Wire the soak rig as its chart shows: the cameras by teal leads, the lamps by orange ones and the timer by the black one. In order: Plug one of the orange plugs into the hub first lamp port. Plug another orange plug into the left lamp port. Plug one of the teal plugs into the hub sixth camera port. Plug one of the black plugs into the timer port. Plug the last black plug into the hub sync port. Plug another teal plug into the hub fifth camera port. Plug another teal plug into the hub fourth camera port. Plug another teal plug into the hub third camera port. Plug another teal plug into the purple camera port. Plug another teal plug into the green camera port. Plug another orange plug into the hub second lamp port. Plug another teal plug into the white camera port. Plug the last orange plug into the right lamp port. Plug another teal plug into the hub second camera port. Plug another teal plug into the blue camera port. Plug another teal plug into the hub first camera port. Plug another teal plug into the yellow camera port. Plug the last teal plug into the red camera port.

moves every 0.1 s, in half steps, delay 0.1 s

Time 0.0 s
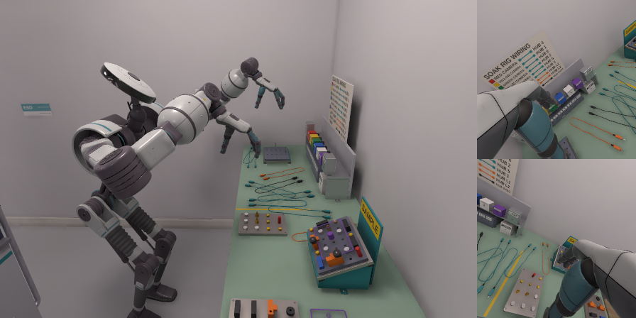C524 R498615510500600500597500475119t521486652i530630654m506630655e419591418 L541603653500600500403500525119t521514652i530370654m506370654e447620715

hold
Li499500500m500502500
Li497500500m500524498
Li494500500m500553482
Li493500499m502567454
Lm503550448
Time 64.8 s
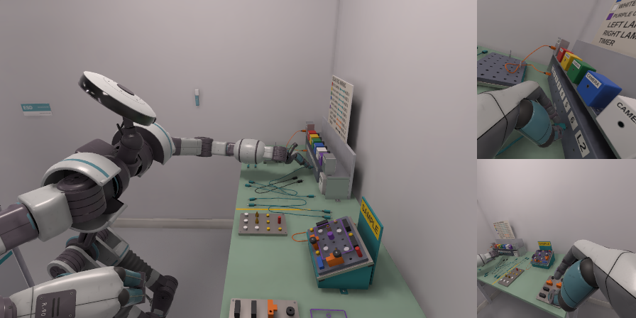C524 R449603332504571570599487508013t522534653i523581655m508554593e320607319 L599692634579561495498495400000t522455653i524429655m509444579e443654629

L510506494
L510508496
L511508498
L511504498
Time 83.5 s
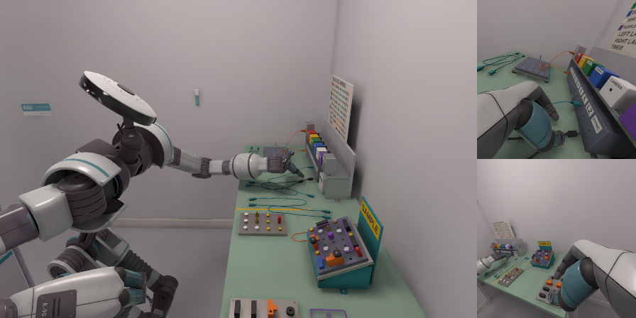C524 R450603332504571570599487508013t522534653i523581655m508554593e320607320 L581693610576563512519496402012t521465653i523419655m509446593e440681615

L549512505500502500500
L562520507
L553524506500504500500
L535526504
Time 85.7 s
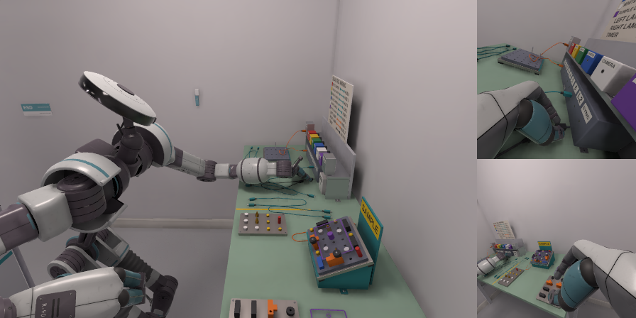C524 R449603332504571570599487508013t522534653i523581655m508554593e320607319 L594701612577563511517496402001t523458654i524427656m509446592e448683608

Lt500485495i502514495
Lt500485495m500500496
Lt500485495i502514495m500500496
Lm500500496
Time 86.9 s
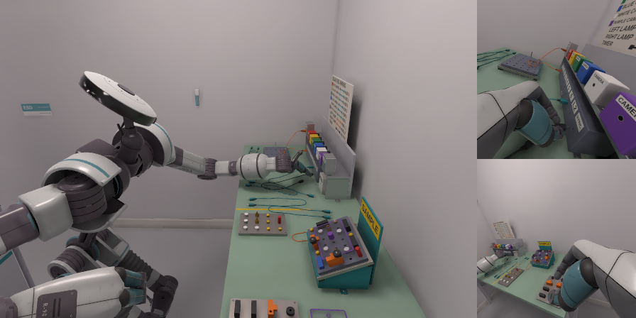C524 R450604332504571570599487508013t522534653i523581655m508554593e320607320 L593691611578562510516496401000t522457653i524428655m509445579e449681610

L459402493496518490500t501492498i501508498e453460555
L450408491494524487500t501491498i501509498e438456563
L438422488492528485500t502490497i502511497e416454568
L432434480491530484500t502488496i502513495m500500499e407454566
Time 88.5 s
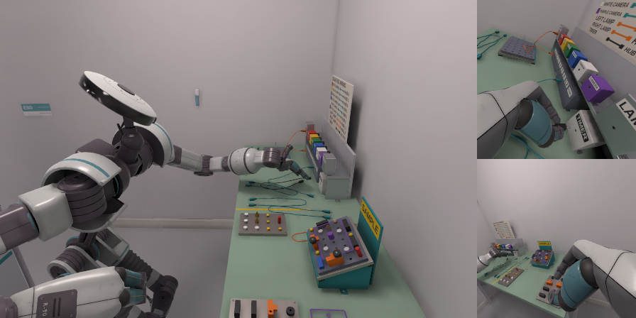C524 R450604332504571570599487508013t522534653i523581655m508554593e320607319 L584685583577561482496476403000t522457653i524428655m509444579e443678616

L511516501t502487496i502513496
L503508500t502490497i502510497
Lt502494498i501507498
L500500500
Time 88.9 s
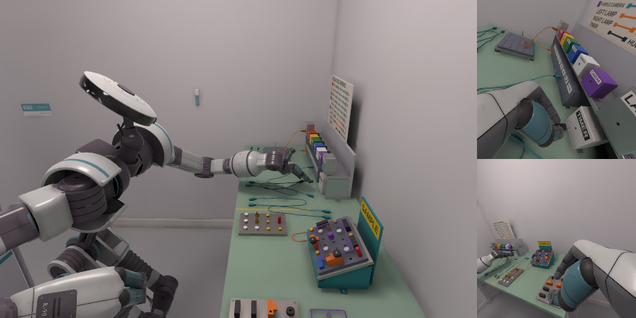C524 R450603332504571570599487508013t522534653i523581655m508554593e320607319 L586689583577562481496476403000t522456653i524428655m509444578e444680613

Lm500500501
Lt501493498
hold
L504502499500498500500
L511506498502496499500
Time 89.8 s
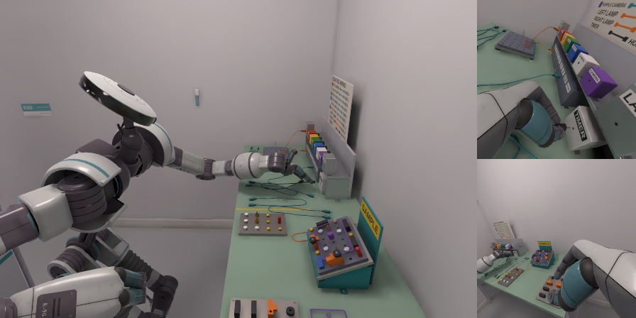C524 R450604332504571570599487508013t522534653i523581655m508554593e320607319 L590690582578561484498476403000t523457653i524428655m509444579e447682610

L509502498
hold
hold
hold
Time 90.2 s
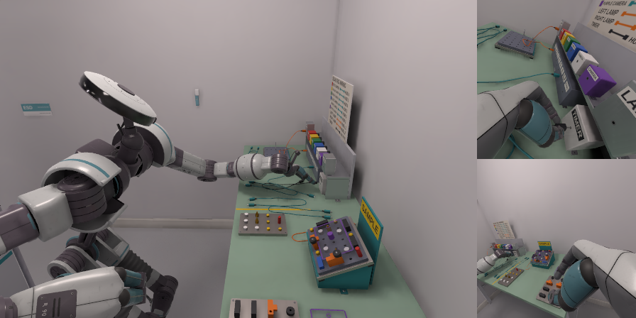C524 R450604332504571570599487508013t522534653i523581655m508554593e320607319 L592691582578561485500476403000t523457653i524428655m509444579e449683608

L501502502
L504504502500500497500
L507506502
L507506502
L507504502
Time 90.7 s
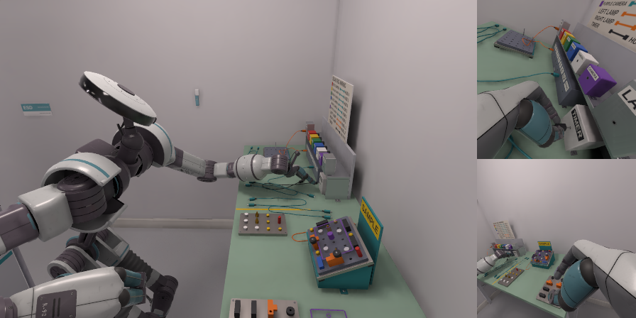C524 R450603332504571570599487508013t522534653i523581655m508554593e320607319 L592691582579560485500476403000t523457653i524428655m509444579e449684608

L506504500
L506504500
L507502499t502492498i501509497
Lt503491498i502510497
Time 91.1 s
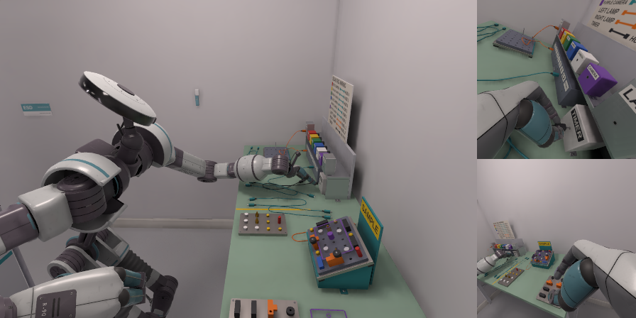C524 R449603332504571570599487508013t522534653i523581655m508554593e320607319 L593692582579560485500476403000t522456653i524428655m509444579e449684607

Lt504489497i502511496
Lt502490498i501510497m500500499
Lt502489497i501511496
Lt502488497i502512496
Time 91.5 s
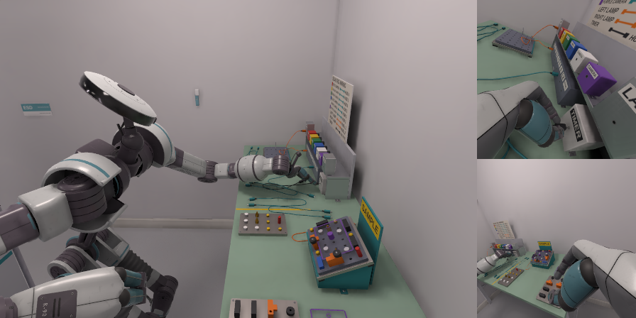C524 R450603332504571570599487508013t522534653i523581655m508554593e320607319 L594692582579560485500476403000t523457653i524428655m509444579e450684607

Lt502493498i501507498
L504502499e503494503
L507502499t502492498i501508498
L511502498t502491498i501510497
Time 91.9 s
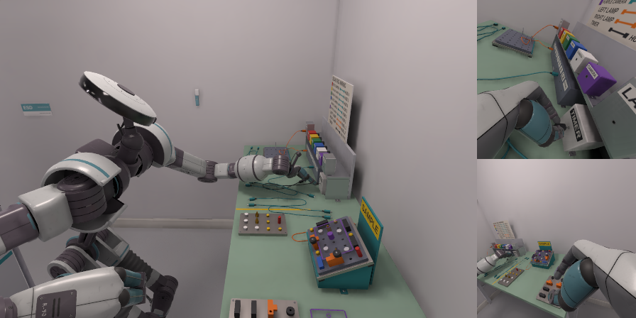C524 R450603332504571570599487508013t522534653i523581655m508554593e320607319 L594692582579560485500476403000t523456653i524428655m509444578e450684607

L513504497t503489497i502512496
Lt503488496i502513495
Lt503486496i503515495
L504502499t503485495i503516494
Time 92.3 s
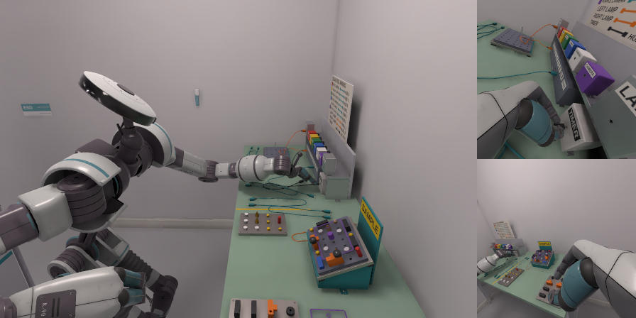C524 R450603332504571570599487508013t522534653i523581655m508554593e320607320 L595692582579560485500476403000t523456653i524428655m509444578e451683606

hold
hold
L502500499t502492498i501509498
L500500500t500499500i500501500
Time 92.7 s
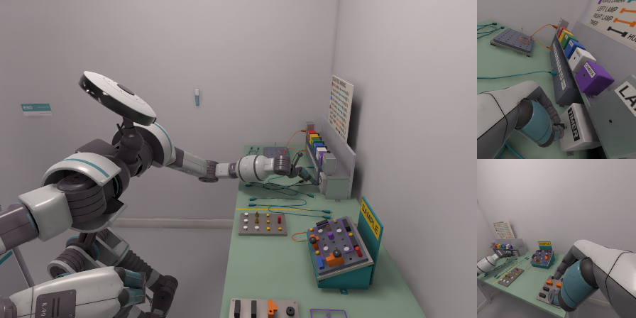C524 R449603332504571570599487508013t522534653i523581655m508554593e320607320 L596692582579560485500476403000t523456653i525429655m509444578e451683606

Lt500501500i500499500
hold
Lt500501500i500499500
L498500501i500499500
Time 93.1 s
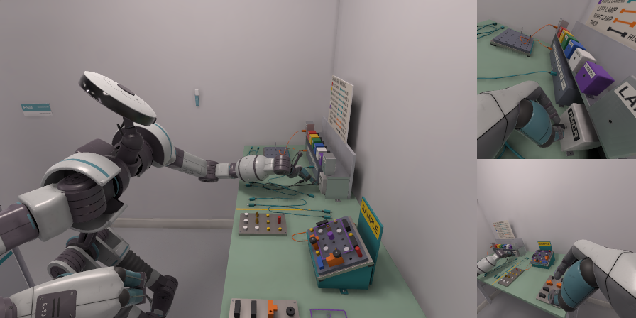C524 R450603332504571570599487508013t522534653i523581655m508554593e320607320 L596692582579560485500476403002t523458654i525427655m509444578e451683606

L487504501t501503500i500497500
L474508501t499497499i500502499m499501514
L474508501t499493498i500506498m500501512
L483504502t499490498i500509498m500500506
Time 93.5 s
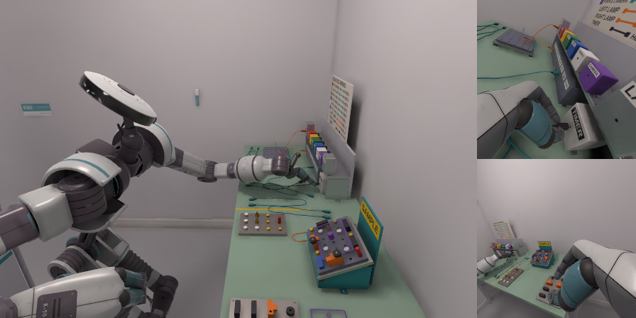C524 R450604332504571570599487508013t522534653i523581655m508554593e320607320 L592693582579560485500476403001t522458653i525426655m509446585e449684607

Lt499500500i499499500m500500505
hold
Lt499500500i500499500m500500503
Lt501495499i501505499m500500496
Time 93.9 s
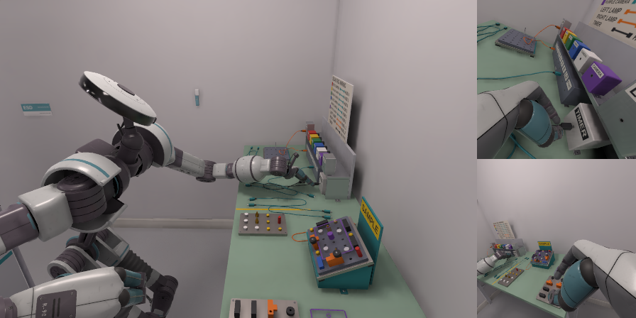C524 R450604332504571570599487508013t522534653i523581655m508554593e320607320 L591694582579560485500476403000t521455653i524428654m509446593e447684608

Lt501493498i501507498m500501496
Lt500502501i500499501m500500502
Lt500499500i500499500m500500503
L502498499t501495499i501503499m500499500
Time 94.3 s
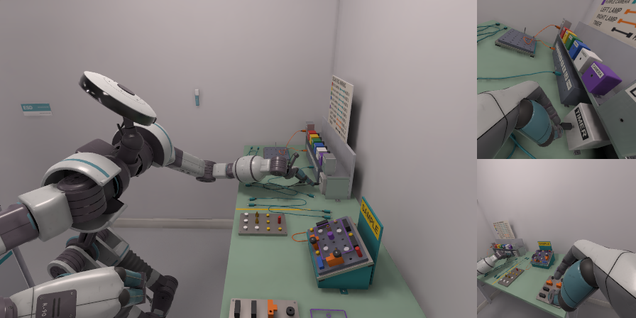C524 R450603332504571570599487508013t522534653i523581655m508554593e320607320 L591694582579560485500476403000t521453652i525430654m509446590e447684608

L507498499t501490497i501508497m500500496
L511496498
L516498497m500500496
L517500495t502494498i501506498m500500496
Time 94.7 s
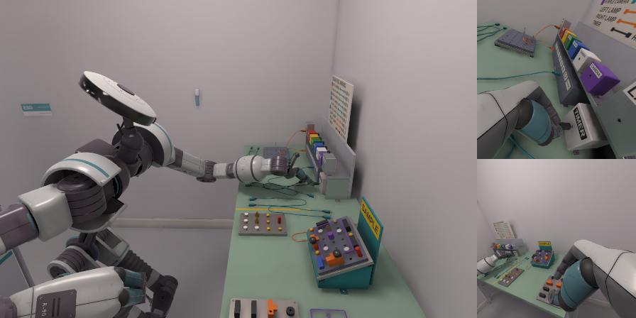C524 R449603332504571570599487508013t522534653i523581655m508554593e320607319 L592693582579560485500476403000t520451652i525430654m509446588e448684608

L519502494t502498500i500502500m500500496
L520502493m500500496
Le512494495
Li501505499m500499500
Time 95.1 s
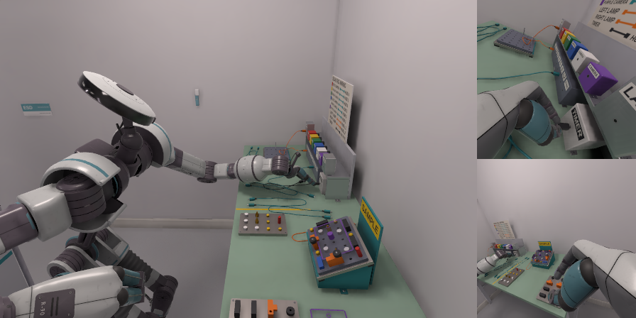C524 R449603332504571570599487508013t522534653i523581655m508554593e320607319 L593692581579560485500476403000t517451652i524428655m509446583e450684607

Lt505496499i501507498m500500501
hold
Lt506495499i501509497m500500499
L507502499t506498500i501506498m500500501
L503500500t505505501i500500499m500500506
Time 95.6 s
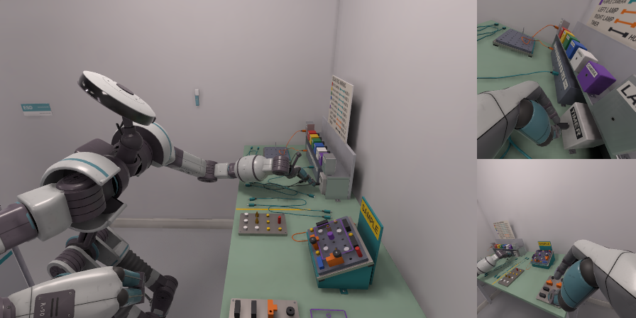C524 R449603332504571570599487508013t522534653i523581655m508554593e320607320 L594692581579560485500476403000t516451652i524427655m509445584e450683607

L503500500t505509501i499496500m500500506
Lt505509501i499495500m500499505
Lt504507501m500500503
L499502498m500500503
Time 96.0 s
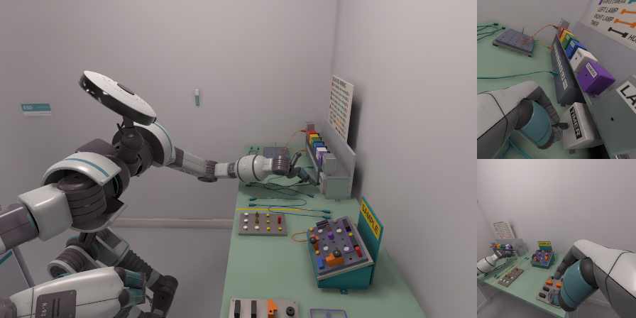C524 R450603332504571570599487508013t522534653i523581655m508554593e320607320 L594692581579560485500476403001t520457653i524425655m509446589e450683607

L491504502t500501500
L488508505t499497500i500501500m500500502
L488508505t499495500i500504500
L493506504
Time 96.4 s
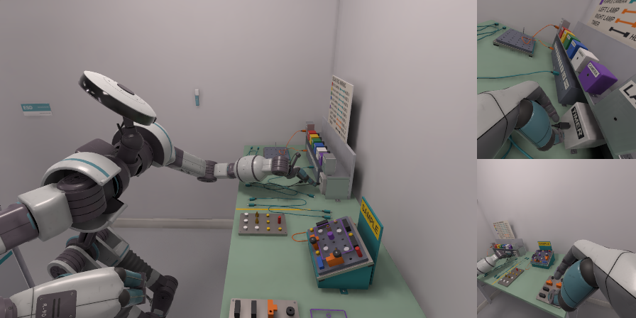C524 R450604332504571570599487508013t522534653i523581655m508554593e320607320 L593693582579560485500476403007t522461653i523423655m509445592e449684608

Lt500496500i500504500
Lt500496500i500505500
Lt500496500
Lt500496500i501505500
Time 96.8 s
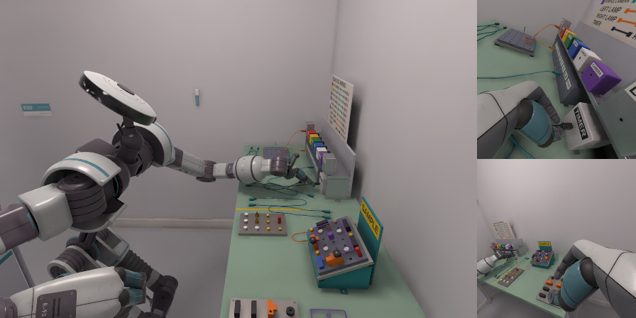C524 R450603332504571570599487508013t522534653i523581655m508554593e320607320 L592694582579560485500476403000t521456653i524427655m509445593e448684608

Lt500501500i501505500
Lt500499500i500501500
Lt501494498i501506498m500500499
Lt501488497i501509497m500501496
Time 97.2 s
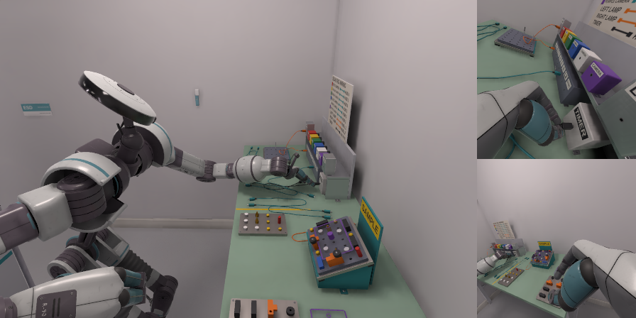C524 R450603332504571570599487508013t522534653i523581655m508554593e320607320 L592694582579560485500476403000t521456654i525431656m509445593e448684608

L504498499t501487496i502511496
L507496499m500500496
L511498498m500500496
L516500497m500500496
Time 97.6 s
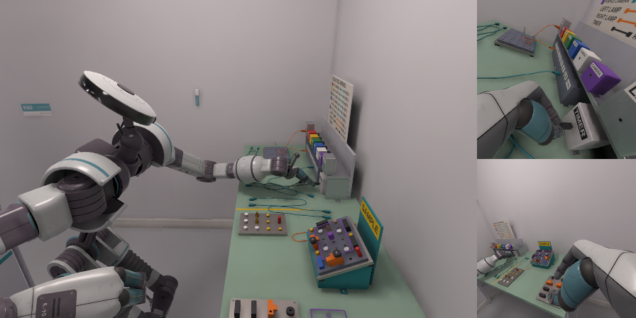C524 R450603332504571570599487508013t522534653i523581655m508554593e320607320 L592694582579560485500476403000t521453653i525431655m509446589e448684608

L517500495m500500496
L517500495
L517500495m500500496
hold
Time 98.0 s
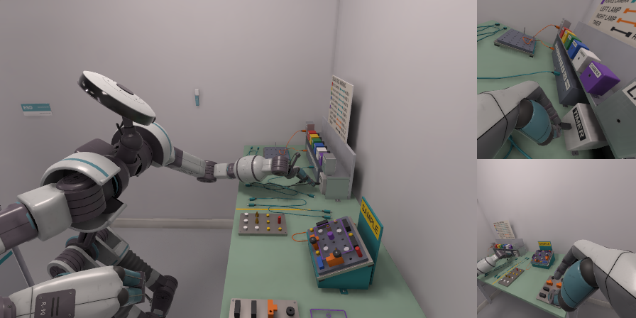C524 R449603332504571570599487508013t522534653i523581655m508554593e320607319 L593693582579560486501476403000t518452652i524431655m509446584e449684607

Lt504494499i502509498m500500496
Lt504495499i501507498m500499499
Lm500499501
Lm500500503
L516502491m500500504
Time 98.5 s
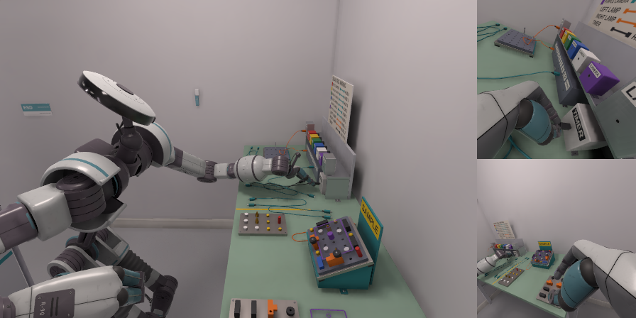C524 R449603332504571570599487508013t522534653i523581655m508554593e320607320 L593693582579560486501476403000t518452653i524430656m509445581e449684607

L515502490
L516502488m500500502
L513504491
L510506494
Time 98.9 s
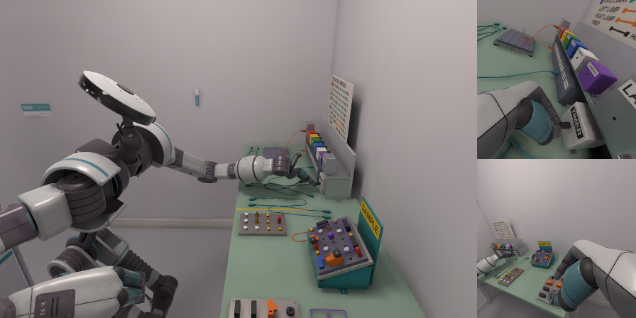C524 R449603332504571570599487508013t522534653i523581655m508554593e320607320 L594693581579560486501476403000t519452653i524429656m509445585e450684606

L511506498
L511504501
L511502501
L511500498
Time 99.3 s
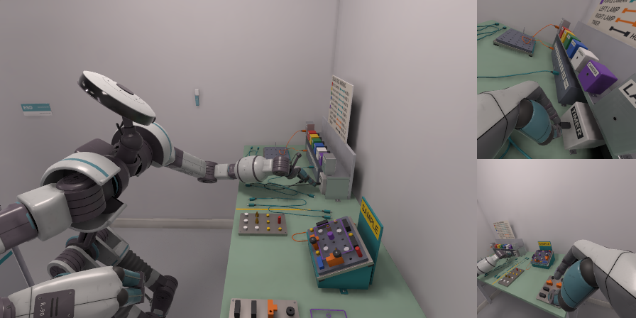C524 R449603332504571570599487508013t522534653i523581655m508554593e320607320 L594693581579560486501476403000t519452653i524429656m509445585e450684606

L512500495
L512502492
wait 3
L507502496t502496499i501507498m500500502
L503500500t502502500i500501499m500500504e499494508
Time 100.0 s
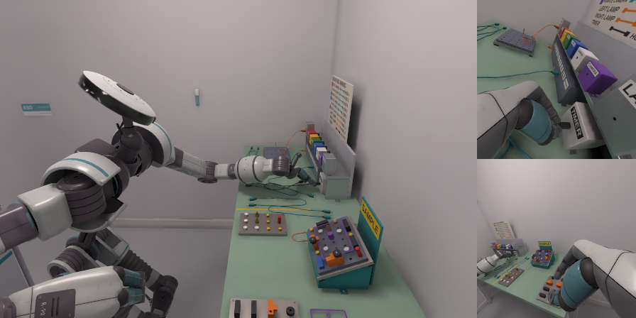C524 R449603332504571570599487508013t522534653i523581655m508554593e320607320 L594693581579560486501476403000t519452653i524429656m509445585e450684606

Lt502508500i499494499m500500507
Lt502510500i499492499m500500506
Lt502510501i499492500
Lt500505500i499495500
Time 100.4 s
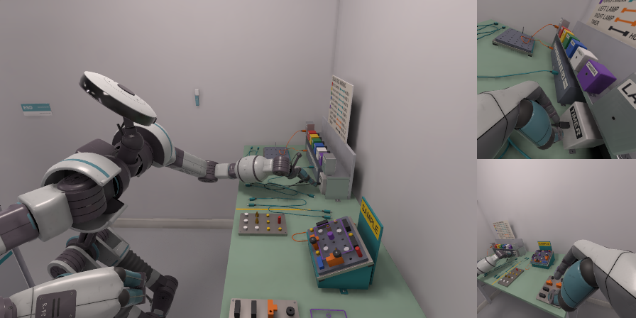C524 R450603332504571570599487508013t522534653i523581655m508554593e320607320 L594693581579560485500476403005t521460653i524423654m509446592e450684607

Li500498500
hold
Li500501500
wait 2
L491492502t500502500i499498500
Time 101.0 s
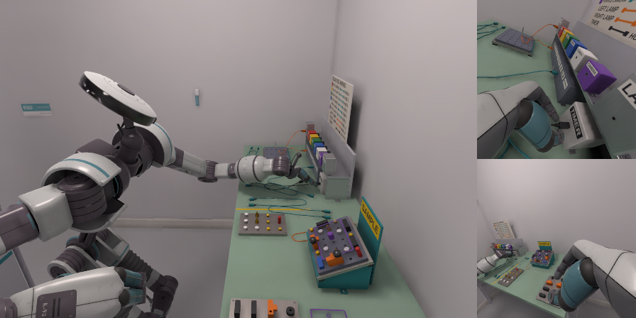C524 R450603332504571570599487508013t522534653i523581655m508554593e320607320 L594693581579560485500476403009t521463653i523421655m509446593e450684607

L483482505
L474470510
L465462512500500503500i500499500
L451454511501492510500e496476522
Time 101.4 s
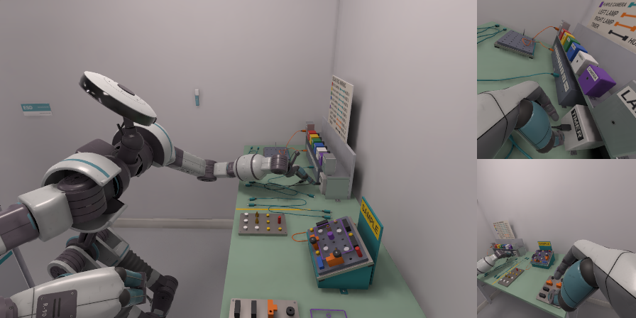C524 R450604332504571570599487508013t522534653i523581655m508554593e320607320 L591690582579560485500476403012t521465653i523419655m509446593e448683609

L440452510502484520500
L442466513501476526500
L454486517501472528500
L469506525504468526500
